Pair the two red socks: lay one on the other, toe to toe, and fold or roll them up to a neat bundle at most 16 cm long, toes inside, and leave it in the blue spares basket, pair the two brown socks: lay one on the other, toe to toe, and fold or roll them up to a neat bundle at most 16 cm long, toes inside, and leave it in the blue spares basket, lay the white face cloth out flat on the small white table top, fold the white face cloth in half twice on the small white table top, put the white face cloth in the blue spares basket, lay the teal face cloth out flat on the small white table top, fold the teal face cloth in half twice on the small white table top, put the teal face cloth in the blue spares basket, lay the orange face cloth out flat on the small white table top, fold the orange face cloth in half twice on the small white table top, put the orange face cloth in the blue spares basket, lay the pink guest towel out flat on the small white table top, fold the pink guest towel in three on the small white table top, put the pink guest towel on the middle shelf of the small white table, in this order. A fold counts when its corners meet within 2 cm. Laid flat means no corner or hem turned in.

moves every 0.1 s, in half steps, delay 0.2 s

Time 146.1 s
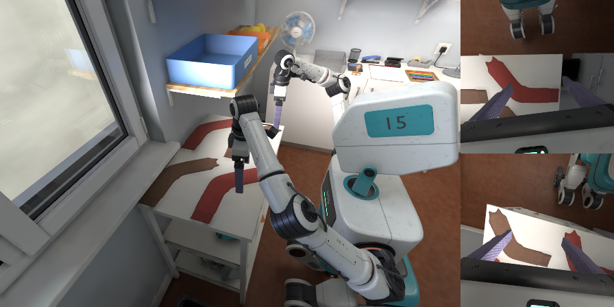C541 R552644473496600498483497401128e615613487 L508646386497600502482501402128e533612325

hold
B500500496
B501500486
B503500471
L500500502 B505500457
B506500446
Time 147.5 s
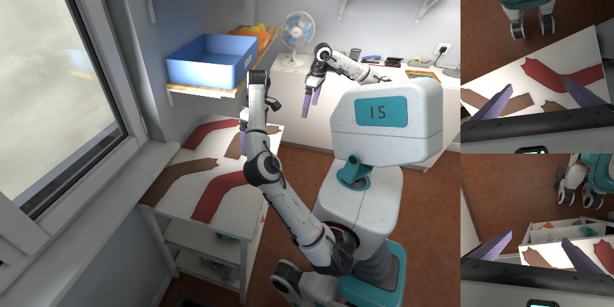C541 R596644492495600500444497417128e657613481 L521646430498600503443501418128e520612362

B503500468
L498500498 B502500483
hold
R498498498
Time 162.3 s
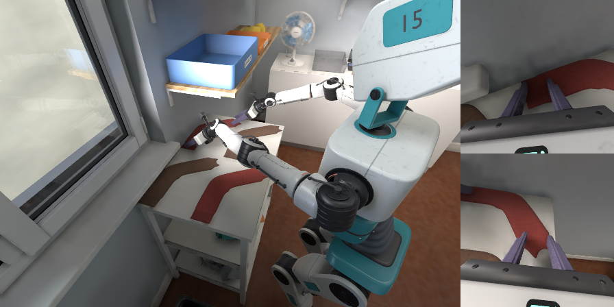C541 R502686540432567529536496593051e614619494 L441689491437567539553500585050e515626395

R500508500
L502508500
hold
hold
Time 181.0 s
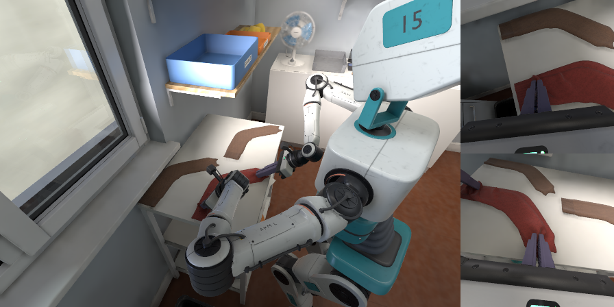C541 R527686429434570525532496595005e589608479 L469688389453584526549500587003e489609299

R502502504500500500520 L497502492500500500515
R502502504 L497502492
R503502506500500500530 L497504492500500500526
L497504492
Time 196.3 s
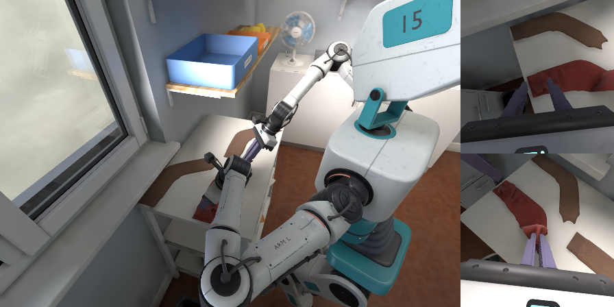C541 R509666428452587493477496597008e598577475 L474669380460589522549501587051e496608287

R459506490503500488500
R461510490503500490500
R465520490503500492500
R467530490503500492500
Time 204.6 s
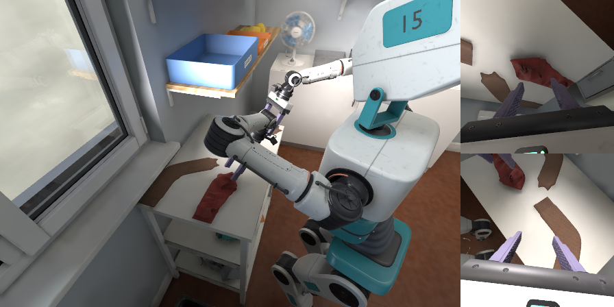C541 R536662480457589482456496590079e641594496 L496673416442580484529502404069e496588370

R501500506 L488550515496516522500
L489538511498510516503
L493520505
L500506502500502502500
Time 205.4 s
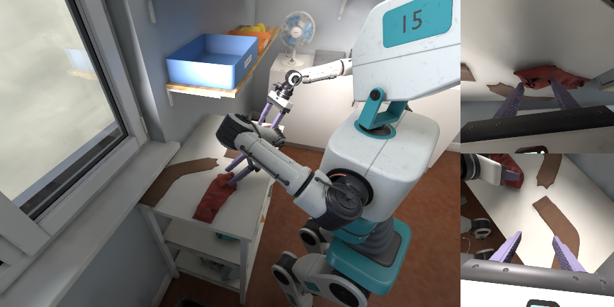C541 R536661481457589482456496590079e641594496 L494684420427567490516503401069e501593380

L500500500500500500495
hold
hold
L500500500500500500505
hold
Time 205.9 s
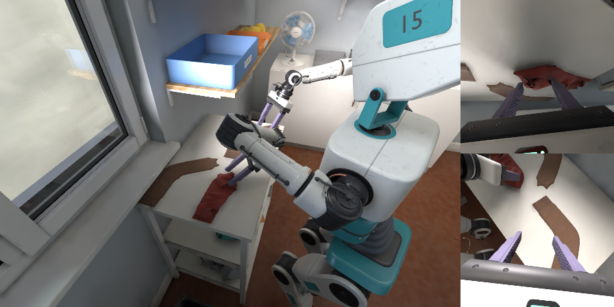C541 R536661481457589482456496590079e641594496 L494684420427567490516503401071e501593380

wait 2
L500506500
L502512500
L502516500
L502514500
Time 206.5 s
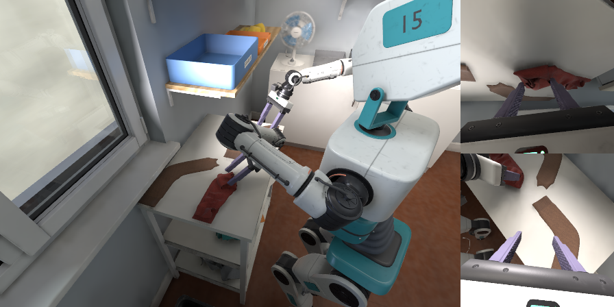C541 R536661481457589482456496590079e641594496 L494684420427567490516503401067e501593380

L502508502
hold
L500500500
hold
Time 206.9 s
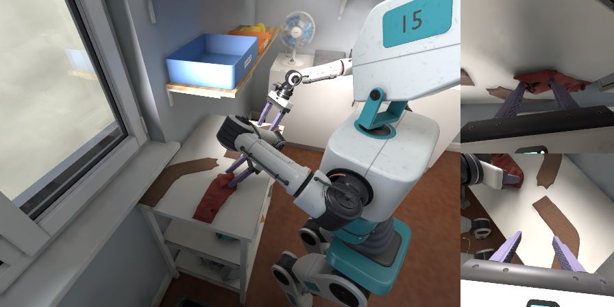C541 R536661481457589482456496590079e641594496 L494687420427567490516503401067e501595382

hold
L500502500
L500504500
L500506500
L500506500
L500508500
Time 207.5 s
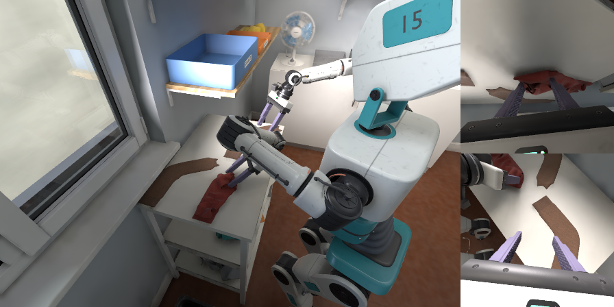C541 R536661481457589482456496590079e641594496 L494687420427567490516503401067e501596382

L500508500
L500506500
L500506500
L500508500
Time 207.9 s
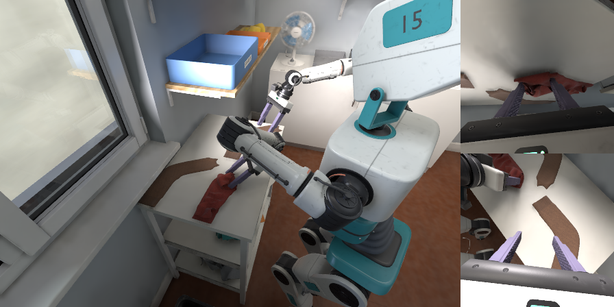C541 R536661481457589482456496590079e641594496 L494689420427567490516503401067e502597382

R500500502
L500506500
hold
L500506500500500498490
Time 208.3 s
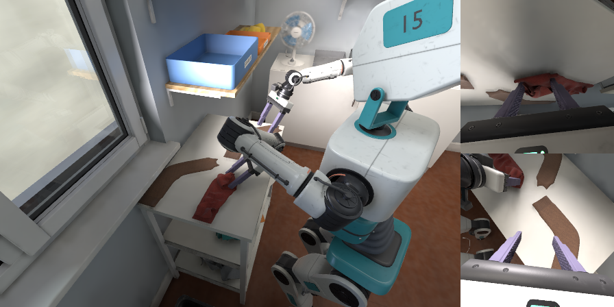C541 R536661481457589483456496590079e641594496 L494689420426567490516503401067e502597383

L500508500500500498490
L500508500500500498490
L500506500
L500506500500500498490
L500506500500500498490
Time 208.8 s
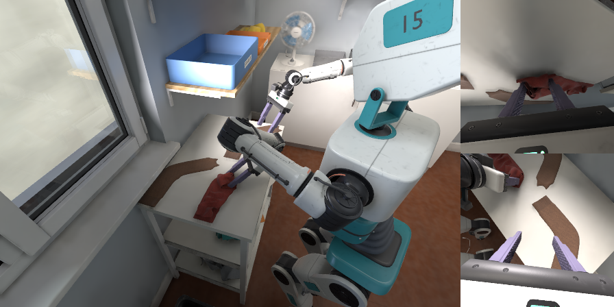C541 R537661481457589482456496590079e641594496 L494689420426567490516502401057e502597383

L500508498500500498497
hold
L500506498
hold
hold
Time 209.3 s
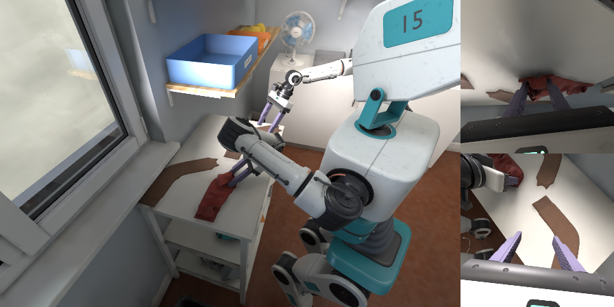C541 R537661481457589482456496590079e641594496 L494689420426567490516503401046e502597383

L500508500
L500508500500500498490
L500506500500500498490
L500506498500500498490
L500508498500500498490
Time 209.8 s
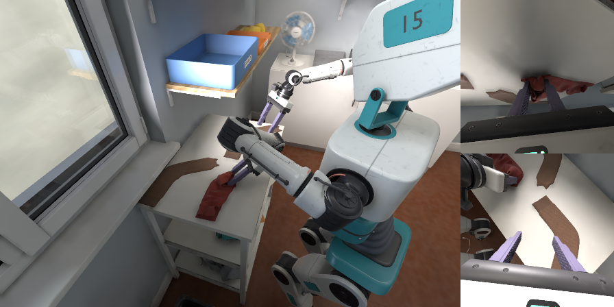C541 R536661481457589482456496590079e641594496 L494689420427567490516503401035e502597383

L500508500500500498490
L500506500
L500506498500500498494
L500508498
hold
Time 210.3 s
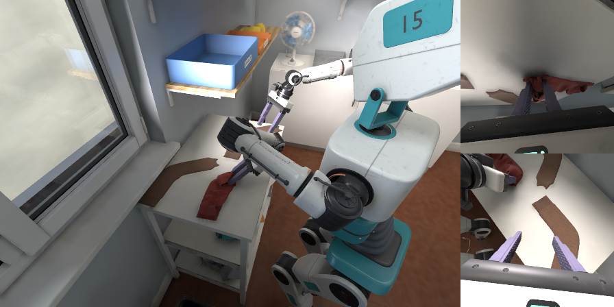C541 R536661481457589482456496590079e641594496 L494689420427567490516503401023e502597382

hold
L500506498500500498490
L500506498500500498490
L500508500500500498492
L500508500500500498492
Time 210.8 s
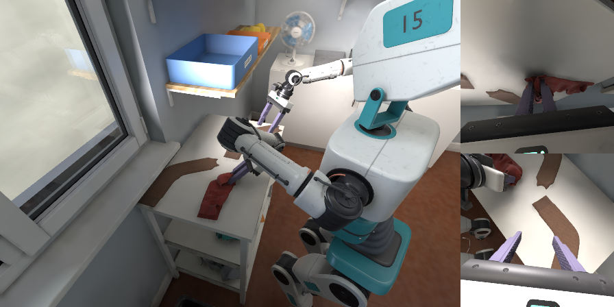C541 R536661481457589482456496590079e641594496 L494689420427567490516503401016e502597382

L500506498500500498492
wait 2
L500508500500500500493
L500508500500500500493
L502508498498500498493
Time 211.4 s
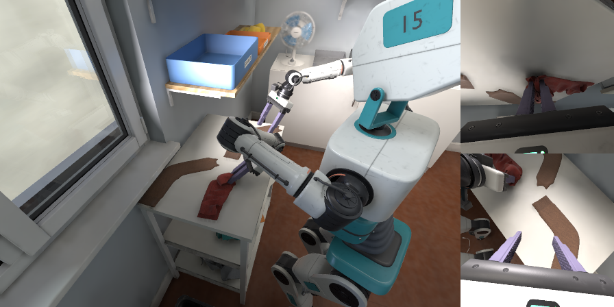C541 R536661481457589482456496590079e641594496 L494689420427567491516503401014e501597382

hold
hold
hold
hold
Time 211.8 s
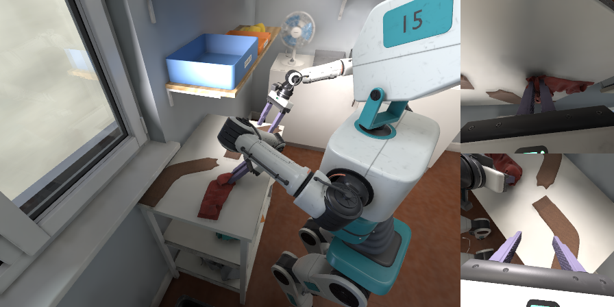C541 R536661481457589482456496590079e641594496 L494689420426567490515503401013e502597383

L500496498503494488500
L498484498504488480500
L492472495505484474500
L489464493507480475500
L488468495509480475500
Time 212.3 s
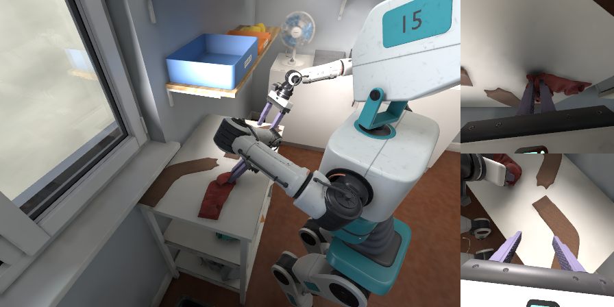C541 R536661481457589482456496590079e641594496 L494687419434574487521502402013e499596379

L488478495509480475500
L489482493509480475500
L491482491509478475500
L491486489511478477500
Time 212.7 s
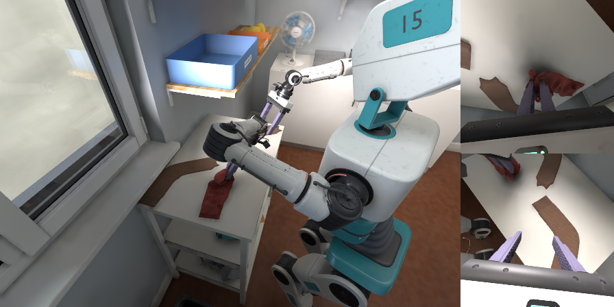C541 R536661481457589482456496590079e641594496 L492681418452586484536502407013e493592368

L491490487512478477500
L491492487512478477500
L491494487512480477500
L493498489514480479500
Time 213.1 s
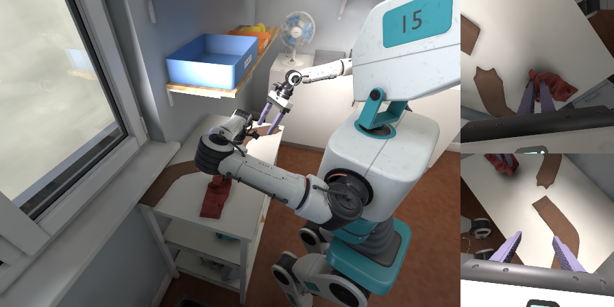C541 R536661481457589482456496590079e641594496 L490677416474595486553502415012e487594355

L495500489516478480500
L499500494518480480500
L502502498518480480500
L504502498518480480500
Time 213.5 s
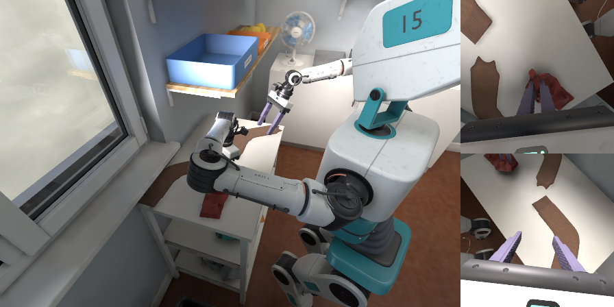C541 R536661481457589482456496590079e641594496 L489677414489599493564502423012e484596346

L500500498518480480500
L496500496520482480500
L493500493522482480500
L489500487522482482500
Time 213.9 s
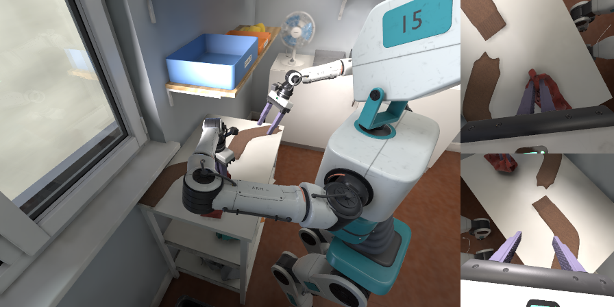C541 R536661481457589482456496590079e641594496 L489677414505600507575501434012e482600335

L488500483522482482500
L488502483524482484500
L488504483524482484500
L490504483524484482500
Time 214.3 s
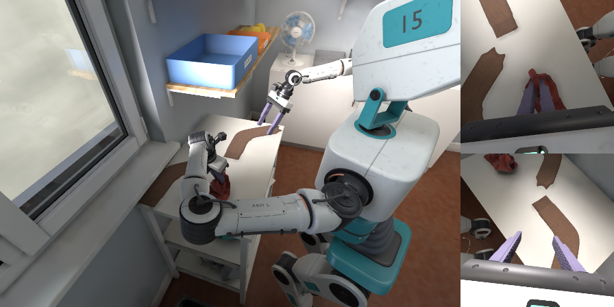C541 R536661481457589482456496590079e641594496 L487677411516595525583501444012e482605321

L490504481526484485500
L490506481528486487500
L490508483528486487500
L490514483528486487500
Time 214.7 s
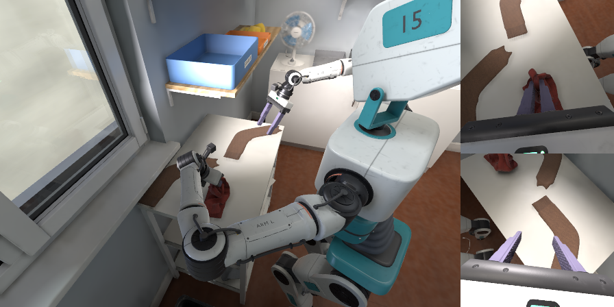C541 R536661481457589482456496590079e641594496 L484677407523586545589500455012e486611305

L488516483528488487500
L488518483530488487500
L490520483527488489500
L494518485523490492500
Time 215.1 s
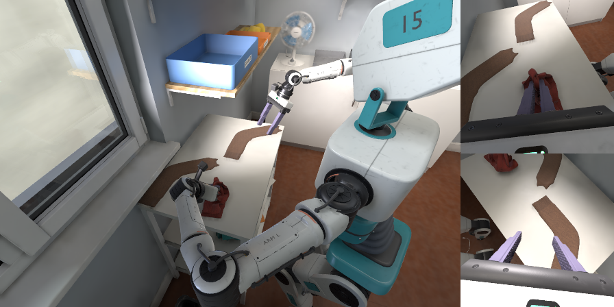C541 R536661481457589482456496590079e641594496 L482680403526572564593499464012e492616293

L497512490517494496500
L499508494508496497500
L498504498
hold
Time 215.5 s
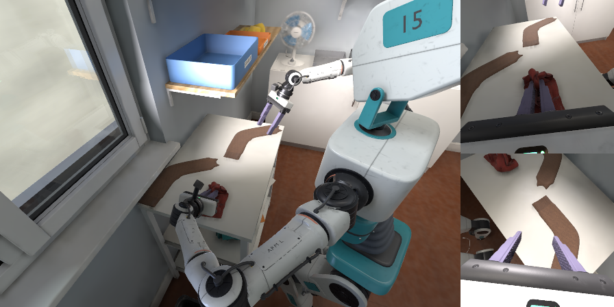C541 R536661481457589482456496590079e641594496 L481683401525559576595499469012e496618287

hold
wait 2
L500502496
L499504494
L499504490
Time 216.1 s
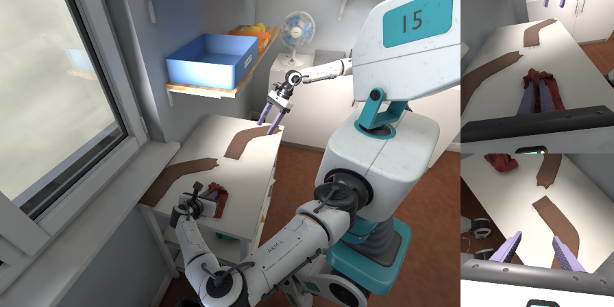C541 R536661481457589482456496590079e641594496 L480683400525559577595499470012e496618287

L499506488498500500540
L497506492498500500540
L497504494500500500540
L498502498500500500539
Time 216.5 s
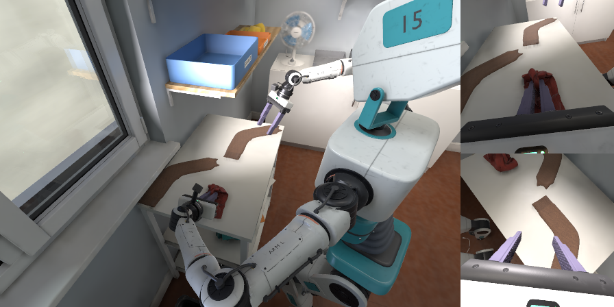C541 R536661481457589482456496590079e641594496 L480684398525559577595499470012e497618286

hold
hold
hold
hold
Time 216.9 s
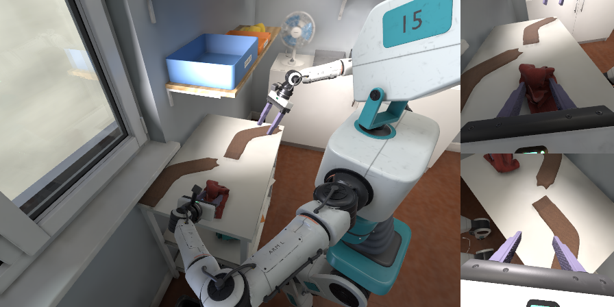C541 R536661481457589482456496590079e641594496 L480684398525559577595499470060e497618286

hold
hold
L497490492498500502504
L494480483
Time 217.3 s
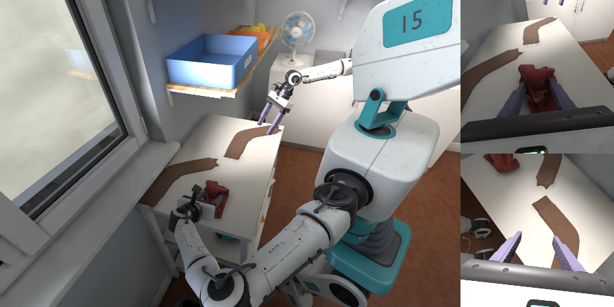C541 R536661481457589482456496590079e641594496 L480684398525559576595499470060e497618286

L491472475494500501500
L489470469490500503500
L488470464487500505500
L486474458485500504500
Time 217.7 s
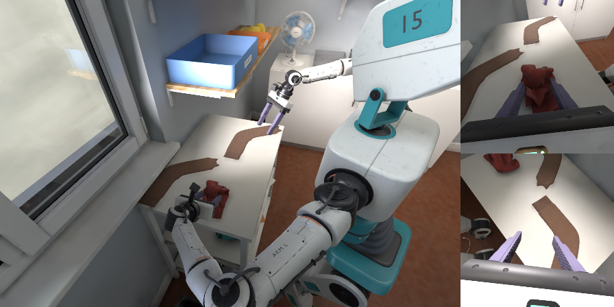C541 R536661481457589482456496590079e641594496 L478679394524562574595499470064e499617283

L482480458481500504500
L482486460479500506503
L484492464481502506500
L487494472485502504500
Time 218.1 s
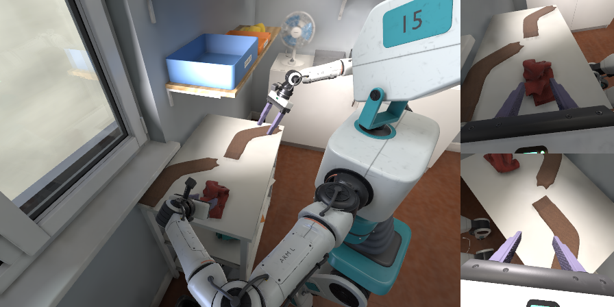C541 R536661481457589482456496590079e641594496 L474674385521572566596499470064e502615280

L494498485492500503496
hold
hold
L500500502500500500505
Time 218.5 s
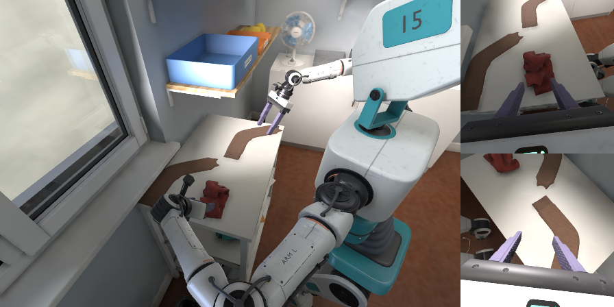C541 R536661481457589482456496590079e641594496 L472673380519578559595500470067e502614279

hold
hold
hold
L502500500498492500500
L502500498498482500497
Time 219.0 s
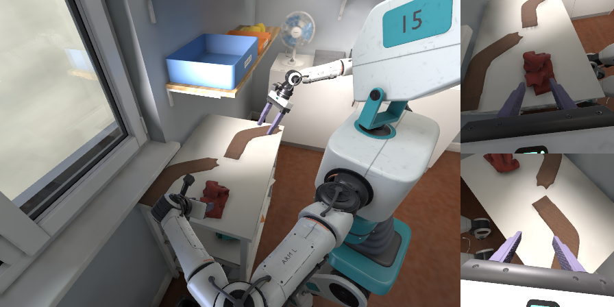C541 R536661481457589482456496590079e641594496 L472673380519578559595500470062e502614279

L504502498496474502507
L506502499496468502500
L508502499496466500500
L506502499496466500496
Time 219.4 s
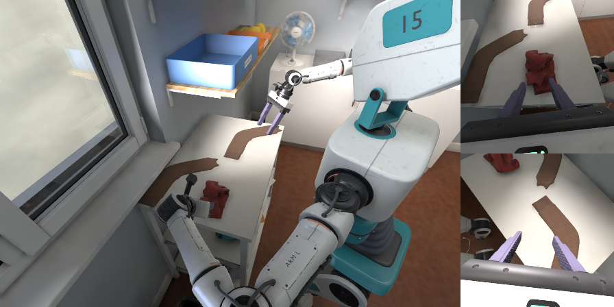C541 R536661481457589482456496590079e641594496 L473673380511580560598500482059e505614276

L504502500496466500500e516502486
Re500492498 L504502500496466500494
L506502499496466500504e509502491
R500498498502498500500 L506500499496466500500
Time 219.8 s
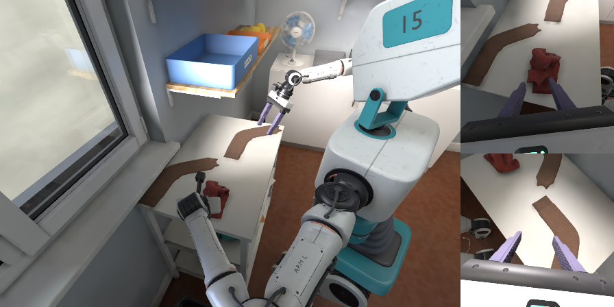C541 R536662481457589482456496590079e641594496 L474674380496581558600500508059e510613272

R500500500 L504502500496464498500
R498498500500500500500 L502502500498464498497
L502502498500466500507
R500500500 L502502496500466500500
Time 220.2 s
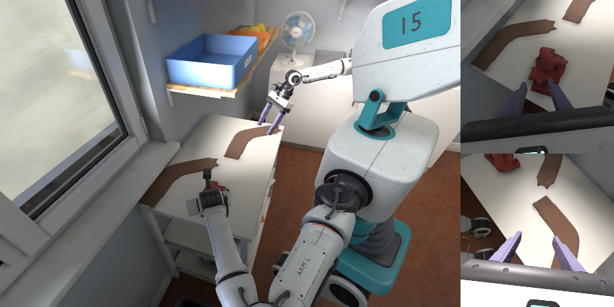C541 R536661481457589483455496589079e641593496 L475674381481583552594500534053e511613271

L502504498500466498500
L502504498500464498507
L502502498500464500500
L500502498500466500500
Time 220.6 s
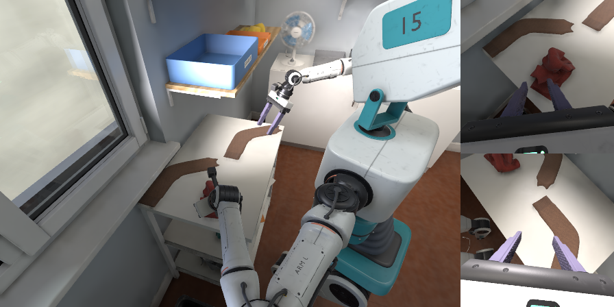C541 R536661481457589483455496589079e641593496 L475675380469583546582500557050e509613272

L500502498500466500500
L500504498498464500497
L500504498498464500500e459502542
L500504498500466500500
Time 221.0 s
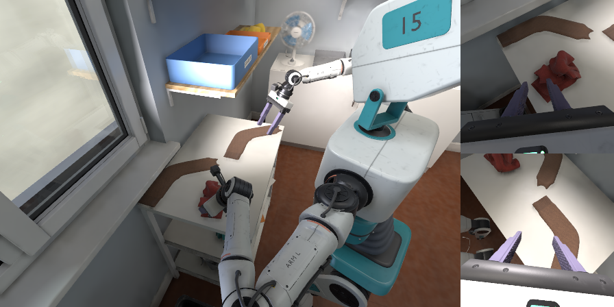C541 R536661481457589483455496589079e641593496 L475675380457583534562500579045e502615280

Re500500500 L502506496500466500500e463500546
L502508496500466500500
L500506498500466500500
L502514498500466500503
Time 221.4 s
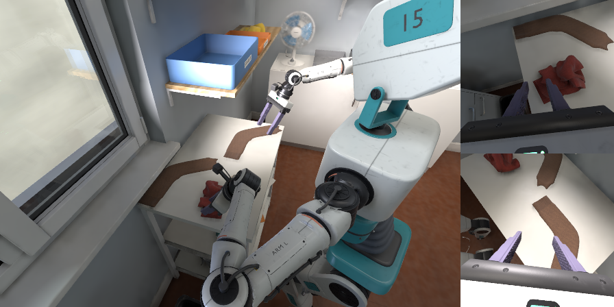C541 R536661481457589483455496589079e641593496 L475676379450583523542500591045e496615287

L504528498500474500500
L506542499500484500500
L506540499
L504530498498498500495
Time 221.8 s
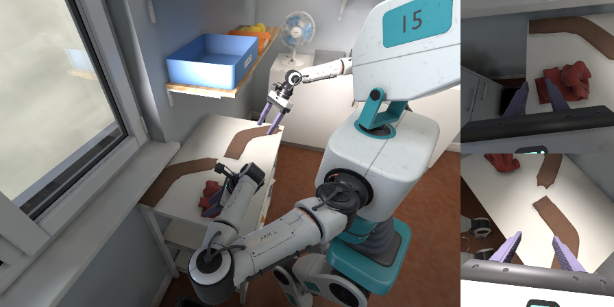C541 R536661481457589483455496589079e641593496 L475680379446583511519499598045e489617298

hold
L502504500
L502502500500500500506
hold
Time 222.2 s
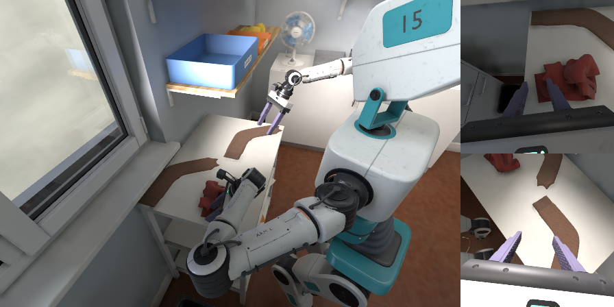C541 R536661481457589483455496589079e641593496 L476686379445583509516500599047e488620301

L500500500
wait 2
L500500504
L501502508500500500504
L501504508
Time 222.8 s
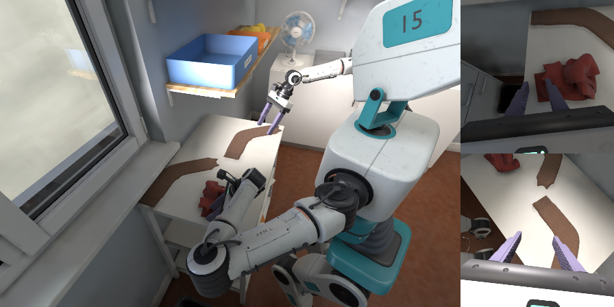C541 R536661481457589483455496589079e641593496 L476686379445583509516500599043e488620301

L501504506
hold
hold
hold
